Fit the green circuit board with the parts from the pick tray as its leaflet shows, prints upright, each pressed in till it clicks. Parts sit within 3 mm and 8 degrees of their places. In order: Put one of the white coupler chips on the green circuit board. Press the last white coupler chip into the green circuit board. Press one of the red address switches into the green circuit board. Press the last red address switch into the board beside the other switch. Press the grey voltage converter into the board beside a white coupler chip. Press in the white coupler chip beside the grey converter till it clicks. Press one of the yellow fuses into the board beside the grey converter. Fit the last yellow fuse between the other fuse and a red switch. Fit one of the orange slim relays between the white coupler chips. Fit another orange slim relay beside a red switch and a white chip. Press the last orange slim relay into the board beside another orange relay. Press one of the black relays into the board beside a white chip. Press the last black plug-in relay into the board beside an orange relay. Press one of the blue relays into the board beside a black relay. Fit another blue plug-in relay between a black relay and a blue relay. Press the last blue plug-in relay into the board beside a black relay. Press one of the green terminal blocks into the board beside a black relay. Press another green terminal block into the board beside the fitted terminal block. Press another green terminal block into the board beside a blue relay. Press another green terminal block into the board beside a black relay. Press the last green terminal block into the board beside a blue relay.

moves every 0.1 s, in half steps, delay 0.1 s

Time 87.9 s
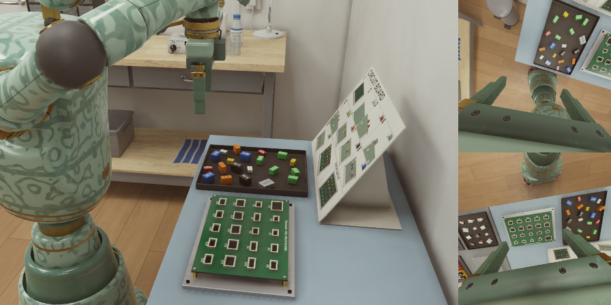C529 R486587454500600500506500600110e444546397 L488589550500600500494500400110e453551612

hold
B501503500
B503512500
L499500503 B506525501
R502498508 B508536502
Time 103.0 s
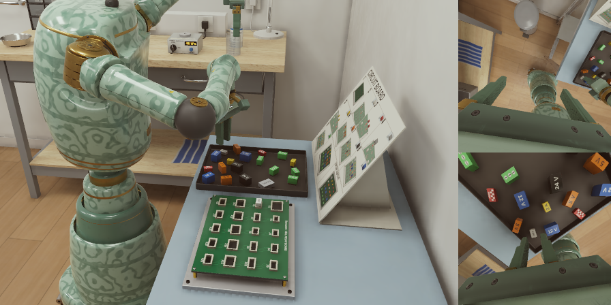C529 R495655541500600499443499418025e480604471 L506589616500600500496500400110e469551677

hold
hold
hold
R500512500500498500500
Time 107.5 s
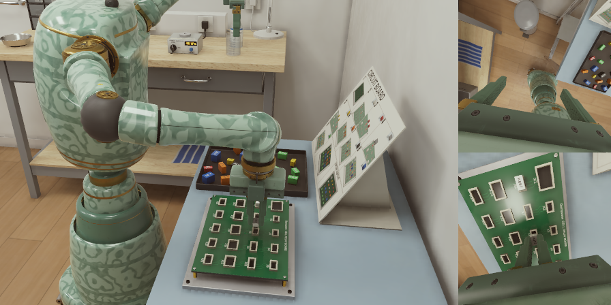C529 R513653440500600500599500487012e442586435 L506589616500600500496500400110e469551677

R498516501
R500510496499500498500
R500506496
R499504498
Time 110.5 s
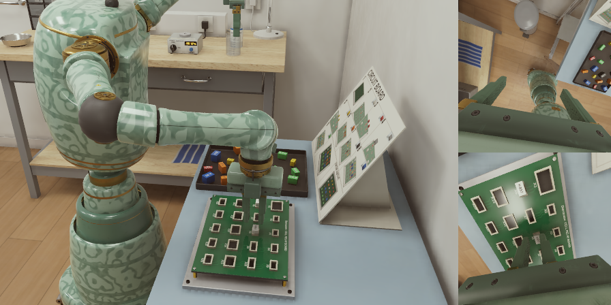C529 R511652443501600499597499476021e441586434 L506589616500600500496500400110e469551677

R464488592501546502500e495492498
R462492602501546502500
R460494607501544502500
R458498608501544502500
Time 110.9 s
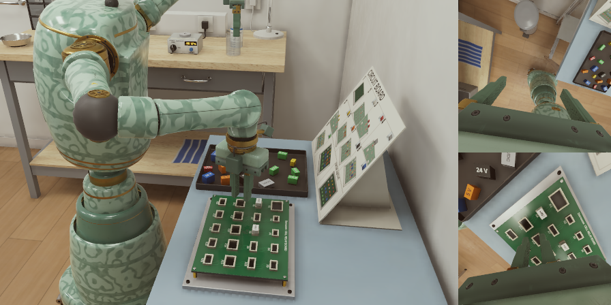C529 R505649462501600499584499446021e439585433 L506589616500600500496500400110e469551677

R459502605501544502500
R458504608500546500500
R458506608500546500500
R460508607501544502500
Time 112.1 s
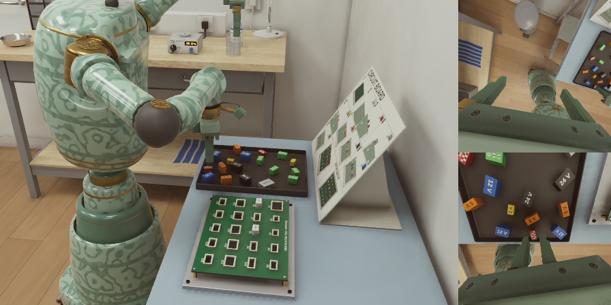C529 R485655516501600499510499401021e463596448 L506589616500600500496500400110e469551677

hold
R500500500500500500500
hold
hold
R497512499500498500500
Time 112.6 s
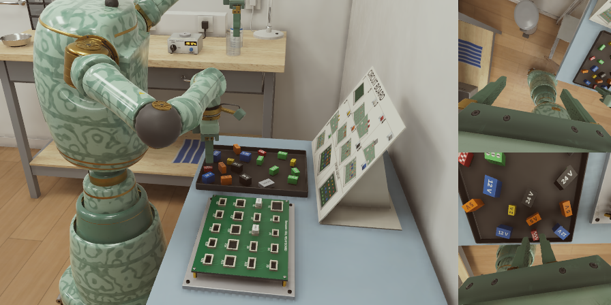C529 R485656516500600499509499400021e463597448 L506589616500600500496500400110e469551677

R497526499
R498532501
R498530501e501508502
R500522500
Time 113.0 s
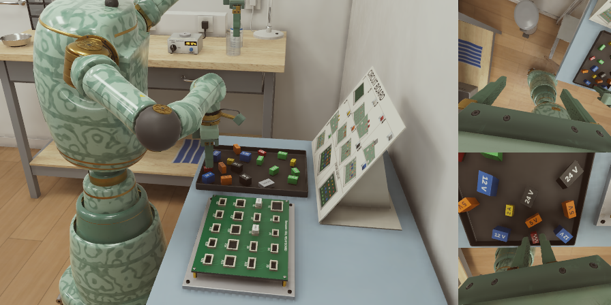C529 R485660516500600499510499401021e463599449 L506589616500600500496500400110e469551677

R500512500
hold
R500500500500498500479
R500500500
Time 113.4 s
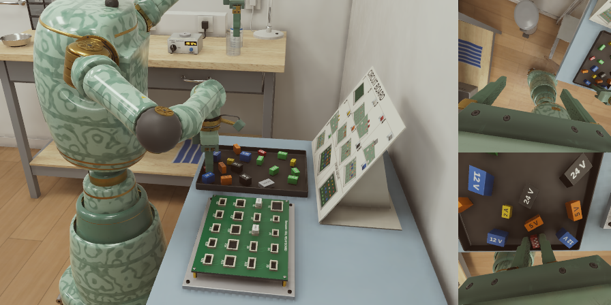C529 R485664516500600499510499401021e463600449 L506589616500600500496500400110e469551677

hold
hold
R498496501
R498474501
R499448498500502500500
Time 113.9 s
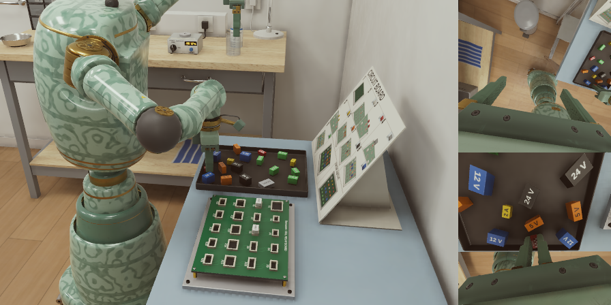C529 R485664516500600499511499401012e463600449 L506589616500600500496500400110e469551677

R503430488500514500500
R511422471500526500500
R524436438500540500500
R538456407500550500500
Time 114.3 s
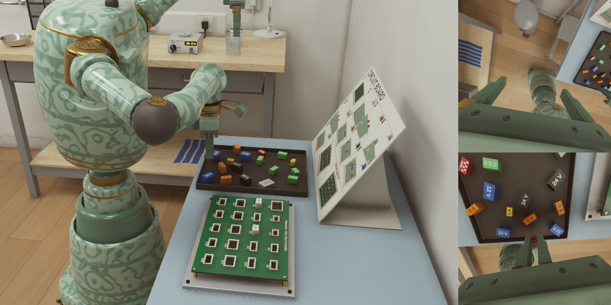C529 R486650513501600499501499400012e461593446 L506589616500600500496500400110e469551677

R546474390500554500500
R547482388500556500500
R548490385500558500500
R548496385497558499500
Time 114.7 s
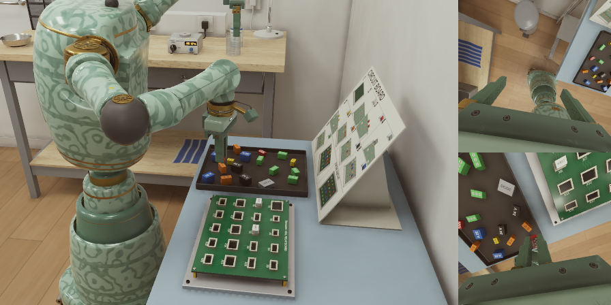C529 R495643491500600500463500407012e448589437 L506589616500600500496500400110e469551677

R548502385497556499500
R548504385498556501500
R548508385500558500500
R549510387499556498500
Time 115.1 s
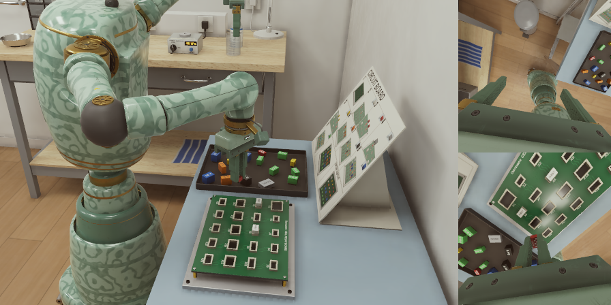C529 R505643467499600500428500431012e441588434 L506589616500600500496500400110e469551677

R549514387497556499500
R548516389497556499500
R542520401497556499500
R535522415497556499500
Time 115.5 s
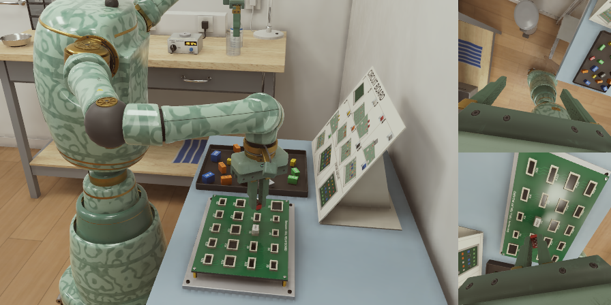C529 R515645442499600501406500467012e444590435 L506589616500600500496500400110e469551677

R529522434497554499500
R523522450497548499500
R514522469497532499500
R508518483497516499500
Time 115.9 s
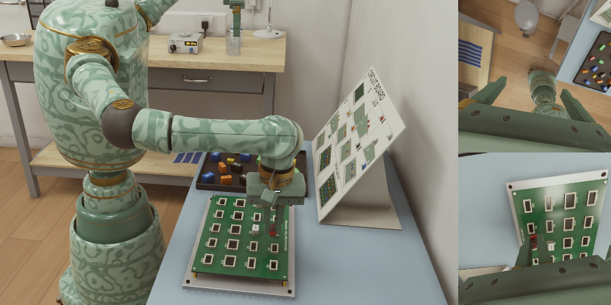C529 R521650427500600500400500505012e450592439 L506589616500600500496500400110e469551677

R504510494498506501500
hold
R498500501
hold
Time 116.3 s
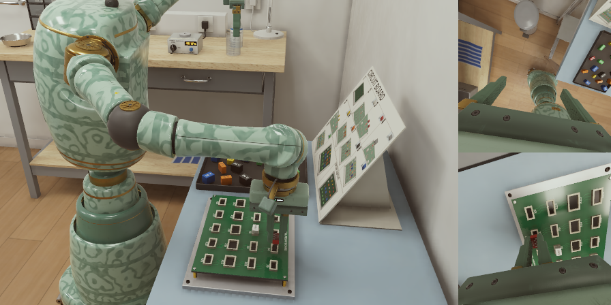C529 R522652425500600500401500513012e452593440 L506589616500600500496500400110e469551677

R497502499
R498508496
R497514495499500498500
R499514498
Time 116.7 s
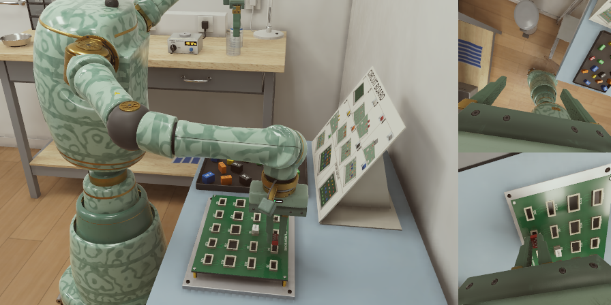C529 R522653424500600499401500513012e452593440 L506589616500600500496500400110e469551677

R499512503
R498508505
R497504504
R500504500
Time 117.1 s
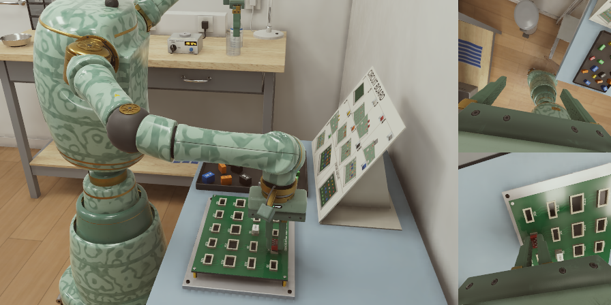C529 R522656424500600499401500513012e451595440 L506589616500600500496500400110e469551677

R502504499
R500504500
R498506501
R498516501
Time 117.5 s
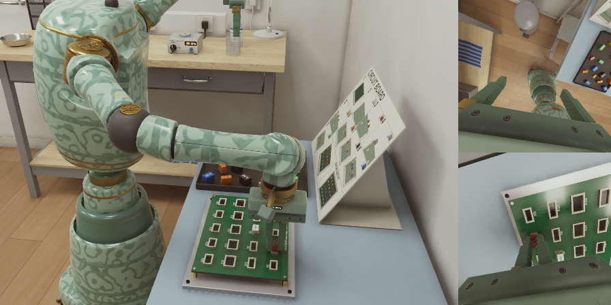C529 R522657424500600499401500513012e452595440 L506589616500600500496500400110e469551677

R498524501
R498524501501500502500
hold
R500516500
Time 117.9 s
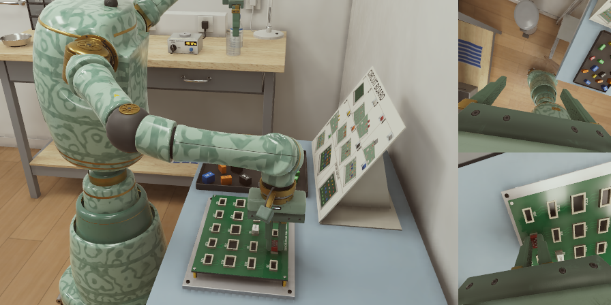C529 R522657424501600499401501513012e452595440 L505589616500600500496500400110e469551677

R500510500
R500504500
R500500500
R500498500
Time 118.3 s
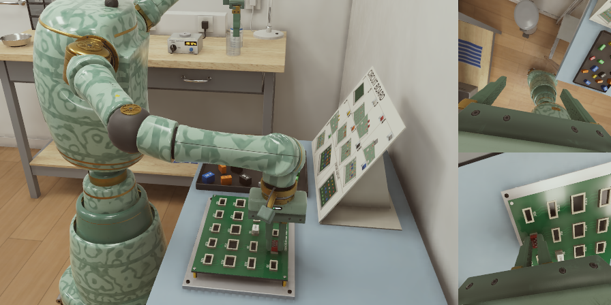C529 R522657424500600499401500513012e452595440 L506589616500600500496500400110e469551677

R500496500
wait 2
R500496500499500498510
R500496500499500498509
hold
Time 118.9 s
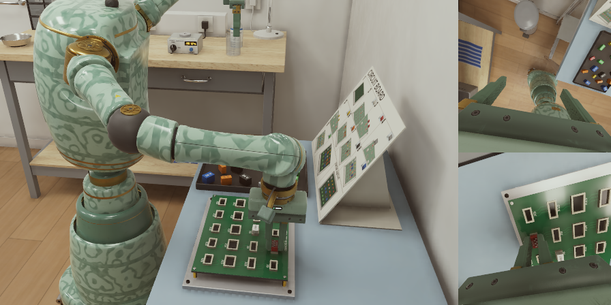C529 R522657424500600499401500513022e452595440 L506589616500600500496500400110e469551677

hold
R498492501
R497480504
R499470516500494500500
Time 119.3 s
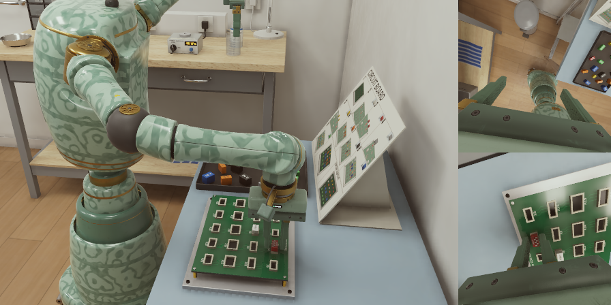C529 R522655425501600499401501513021e451595440 L506589616500600500496500400110e469551677

R499468540500484500500e497480495
R499472569501478502500
R499478593501476502500
R500484608500476500500
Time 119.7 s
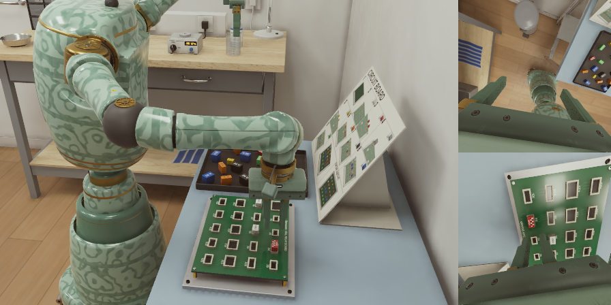C529 R522649435500600499400500501021e450591439 L506589616500600500496500400110e469551677

R500488617500476500500
R499490624501476502500
R499494626501476502500
R499496626501476502500
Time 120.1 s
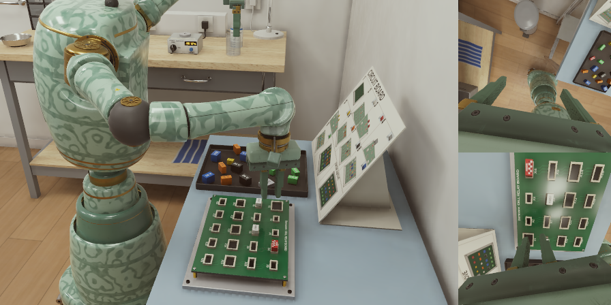C529 R522647461500600499401500483021e453591440 L506589616500600500496500400110e469551677

R501498625500478500500
R501500625500478500500
R499502624501476502500
R500504623503476501500
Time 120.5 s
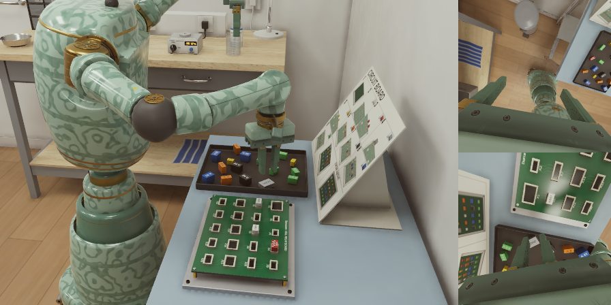C529 R523647487500600498406500467021e462592447 L506589616500600500496500400110e469551677

R501506625502476499500
R499510624500476500500
R499512624500476500500
R501514615502476499500
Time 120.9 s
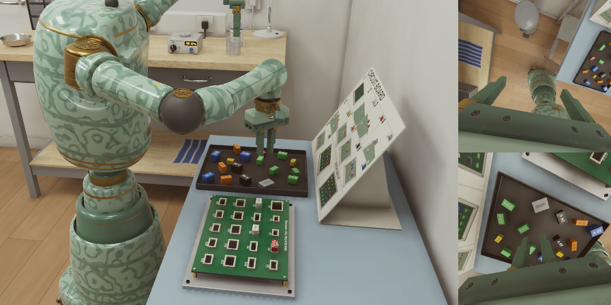C529 R524649514500600499413499450021e474594460 L506589616500600500496500400110e469551677

R500516599502476499500
R499516582500478500500
R499518564500480500500
R501518544502484499500
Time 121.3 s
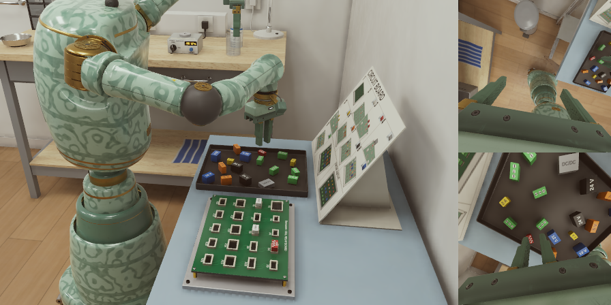C529 R524652535500600498423499436021e483596475 L506589616500600500496500400110e469551677

R500518524502490499500
R498512510
R497506504500498500500
hold
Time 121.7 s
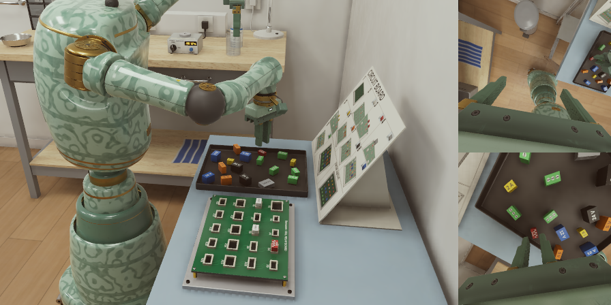C529 R524656540500600499427499431021e485598480 L506589616500600500496500400110e469551677

R500498500
hold
R501500497
R504504494502500499500
R504510494
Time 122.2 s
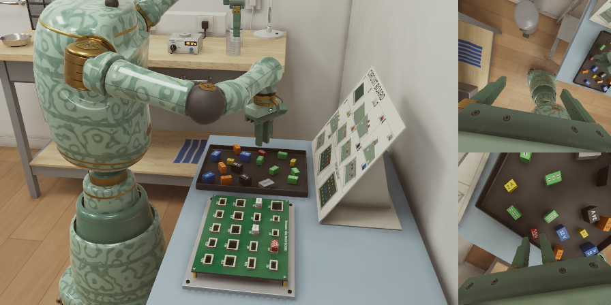C529 R524656540500600499428499431021e485598480 L506589616500600500496500400110e469551677

R501518497
R500524500
R500528500
R500526500
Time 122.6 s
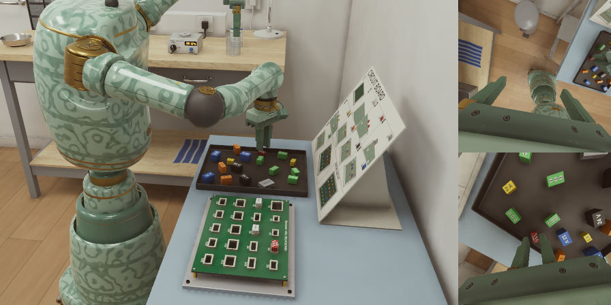C529 R525660539500600500428500431021e485601480 L506589616500600500496500400110e469551677

R500518500
R498510501
hold
R497500499500500500479
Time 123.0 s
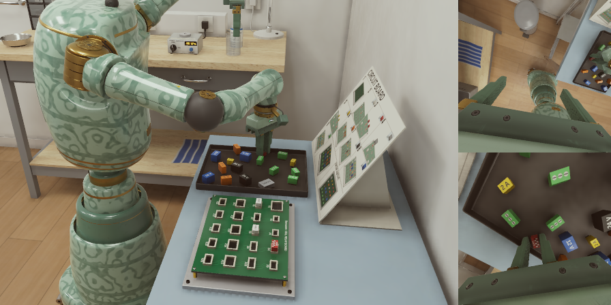C529 R525664539500600500428500431021e484603480 L506589616500600500496500400110e469551677

hold
hold
R500498500
R500484500
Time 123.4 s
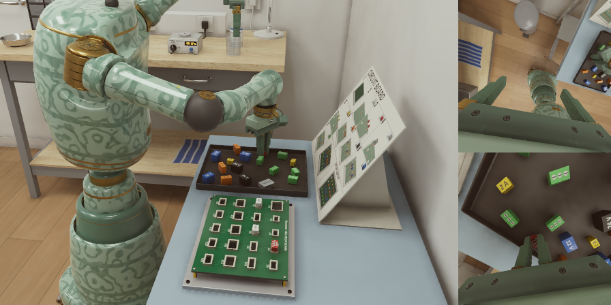C529 R525664539500600500428500431012e484603480 L506589616500600500496500400110e469551677

R500462500
R499442487500504500500
R498430468500512500500
R497434437500518500500
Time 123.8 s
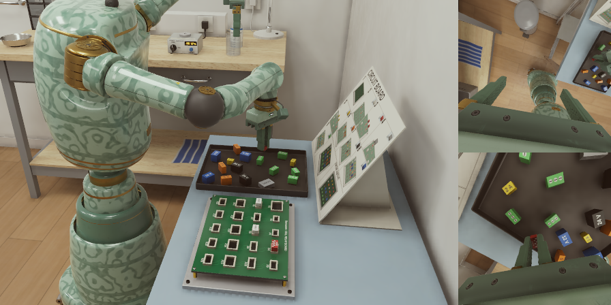C529 R525657538501600500427500432012e484599479 L506589616500600500496500400110e469551677

R495450405501520502500
R495466385499522503500
R496476378498522501500
R497484376500522500500
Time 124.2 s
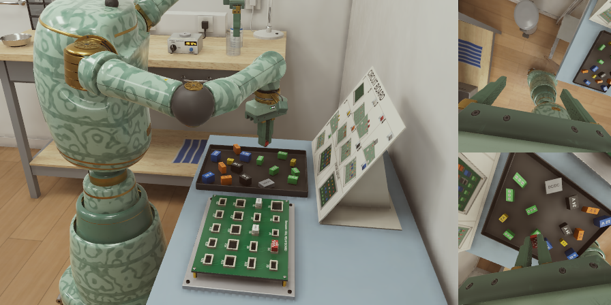C529 R524646520500600500418500443012e478593465 L506589616500600500496500400110e469551677

R495488376500522500500
R495492376500522500500
R497494376498522501500
R497496376498522501500
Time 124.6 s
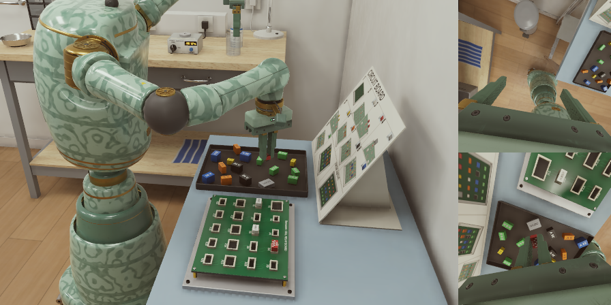C529 R523643493501600500410501457012e466590450 L506589616500600500496500400110e469551677

R496498378500522500500
R496500378500522500500
R496502378500522500500
R497504376497522499500
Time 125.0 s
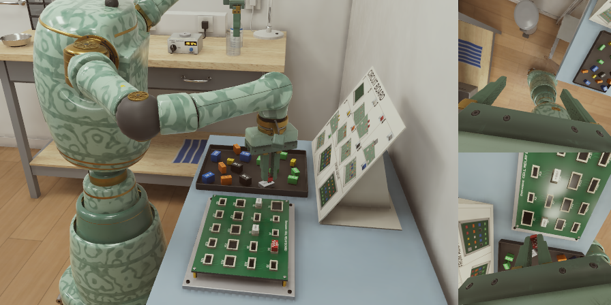C529 R522643467500600500404500473012e455589441 L506589616500600500496500400110e469551677

R498508377497522499500
R496510378499522498500
R496512378499522498500
R498516386499522498500
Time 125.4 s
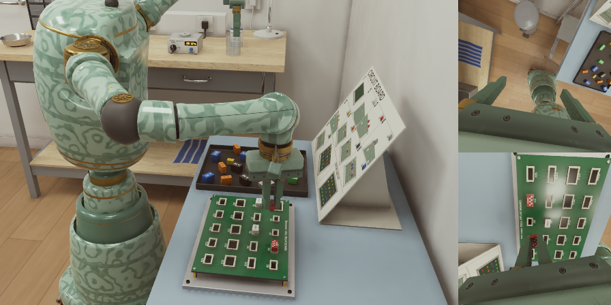C529 R521645440500600500401500489012e449589438 L506589616500600500496500400110e469551677

R500518401497522499500
R499518419497522499500
R500520438498520501500
R500520458498514501500
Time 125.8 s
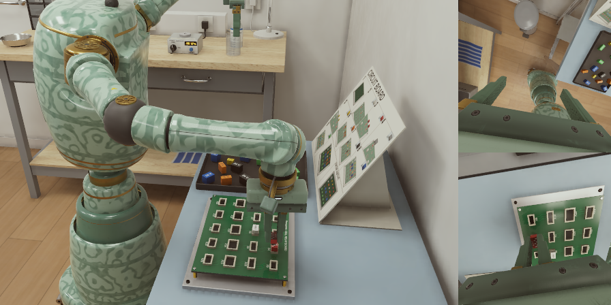C529 R520648418500600500400500505012e451590439 L506589616500600500496500400110e469551677

R501520478497508499500
R500514491499504498500
hold
hold
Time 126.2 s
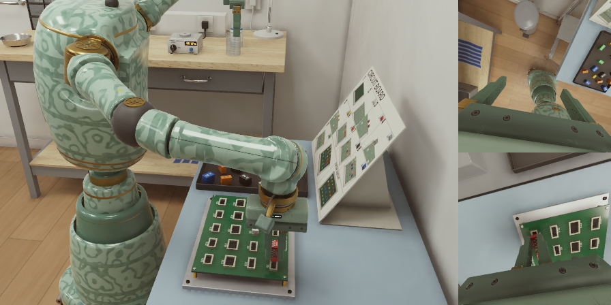C529 R520652412500600499401500513012e454592441 L506589616500600500496500400110e469551677

hold
hold
R499508498
R498514496
R498514501
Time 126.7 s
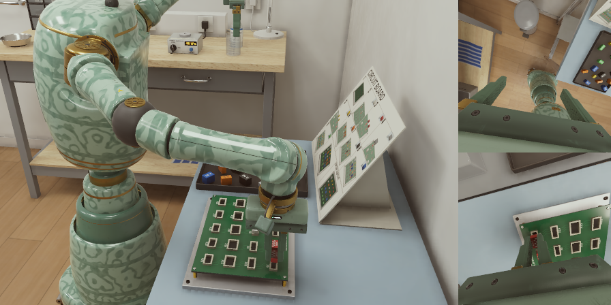C529 R520653411500600500401500513012e454592441 L506589616500600500496500400110e469551677

R500510504
R498508505
R497506504
R500504500
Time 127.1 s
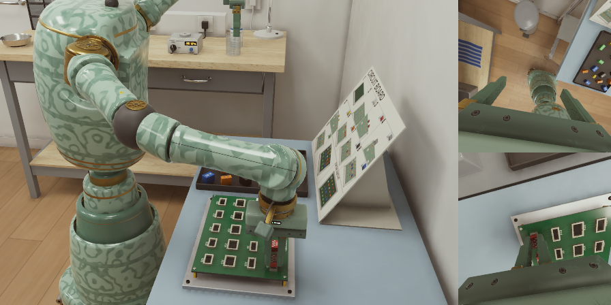C529 R520656412500600499401500513012e454593441 L506589616500600500496500400110e469551677

R501504497
R500506500
R498506501498502501500
R498514501
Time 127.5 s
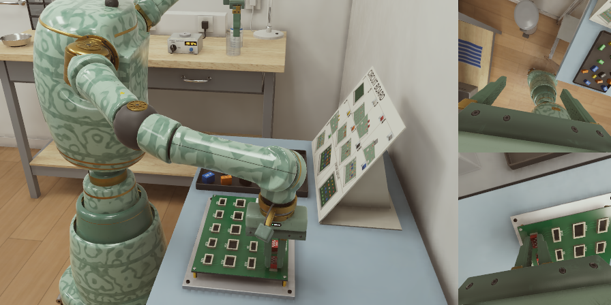C529 R520657412500600500401500513012e454594441 L506589616500600500496500400110e469551677

R498522501
R498524501
R497520499
R497516499
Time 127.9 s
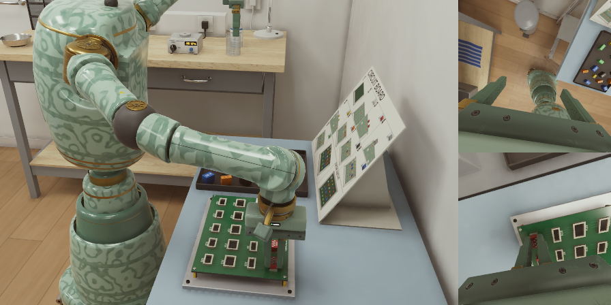C529 R520657412501600498401501514012e455594442 L505589616500600500496500400110e469551677

R498508501
R500504500
R500498500
R498496501
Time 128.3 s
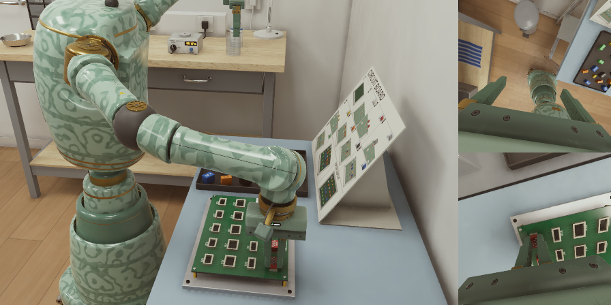C529 R520657412500600499401500514012e455594441 L506589616500600500496500400110e469551677

R498494501
hold
hold
R498494501502500499510
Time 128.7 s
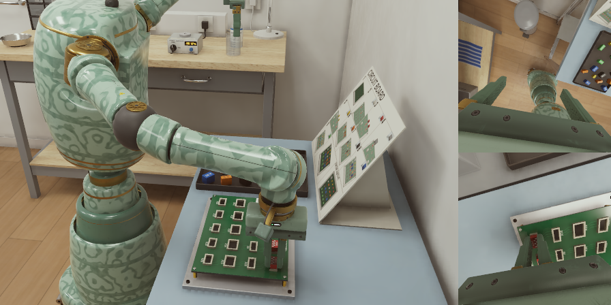C529 R520657412500600499401500514012e454594441 L506589615500600500496500400110e469551677

R498494501502500499509
hold
hold
R500494500
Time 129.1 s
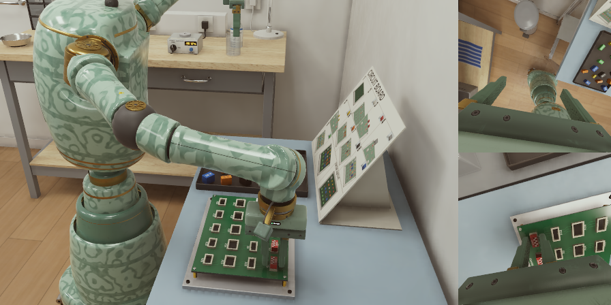C529 R520656412500600499401501514021e454594441 L506589616500600500496500400110e469551677

R498480501
R499472516498506501500
R501470539498518501500
R505474566501526502512
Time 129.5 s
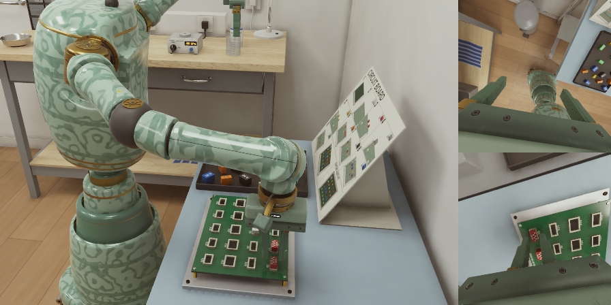C529 R520652414500600499401501517021e453592440 L506589616500600500496500400110e469551677

R503482587501528502500
R504488604501528502500
R504490613500528500500
R504494617503528501500
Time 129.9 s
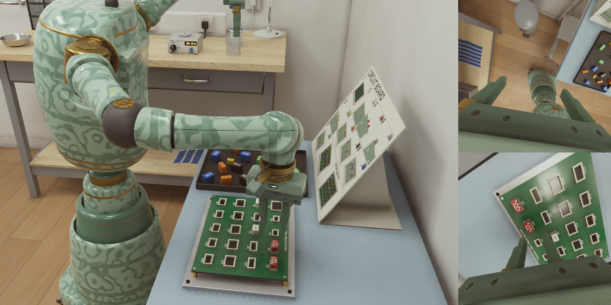C529 R522649433500600498407501537033e450591438 L506589616500600500496500400110e469551677

R504498622503528501500
R504502622501528502500
R505504619501526502500
R505506619503528501500
